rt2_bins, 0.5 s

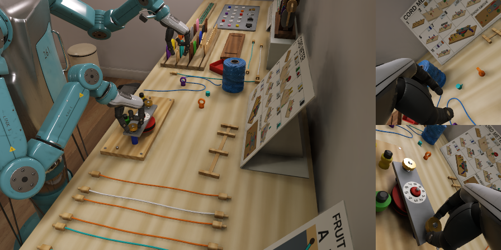R 344 -126 81, 0 0 -100, 98 19 0, 12, tips 12 28 124, 16 64 125, 7 45 62. L 536 180 175, 0 0 -100, -95 30 0, 17, tips 15 -25 124, 15 -69 126, 7 -44 74. Base. Camera 376 -909 643, 14 79 -59, 98 -18 -1

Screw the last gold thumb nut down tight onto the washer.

0 129 128 128 128 128 111 255 129 129 128 127 129 129 128 128 128 128 128 128 128 128 128 212 128 128 128 128 128 128 128 128 128 128 128 128
